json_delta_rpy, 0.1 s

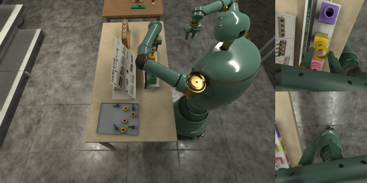R 371 -223 201, 0 0 -100, -58 -82 0, 40. L 510 55 184, 0 0 -100, -72 -70 -1, 39. Base. Camera 7 709 1071, 34 -31 -89, -72 -70 -3

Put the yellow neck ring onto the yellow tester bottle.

{"left": {"position": {"x": 0.0, "y": 0.3, "z": -4.2}, "grip": 0.31}}
